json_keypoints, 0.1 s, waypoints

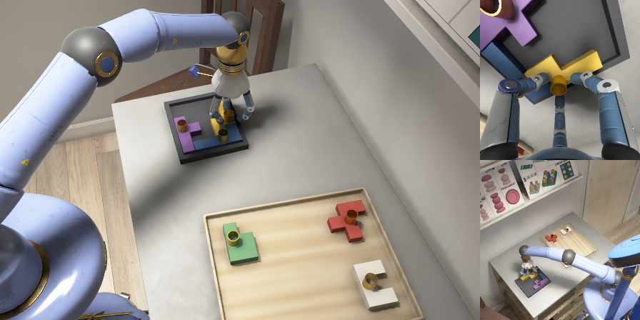R 559 351 46, -4 -1 -100, 86 51 -4, 41, tips 0 -29 147, 25 14 146, -25 14 146. Base. Camera 393 -410 864, 15 59 -79, 97 -24 1
{"arm": {"points": [563.9, 351.8, 165.8, 533.2, 335.2, 47.0, 585.4, 366.4, 44.7], "thumb": [0.0, -28.7, 146.7], "index": [24.5, 13.9, 146.2], "middle": [-24.6, 14.2, 146.3]}, "base": [0.0, 0.0, 0.000]}

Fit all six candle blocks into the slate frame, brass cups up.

{"arm": {"points": [564.0, 352.1, 176.4, 533.3, 335.5, 57.6, 585.5, 366.7, 55.3], "thumb": [0.0, -28.1, 146.7], "index": [24.1, 13.6, 145.7], "middle": [-24.4, 13.7, 146.7]}, "base": [-0.1, 0.0, 0.000]}
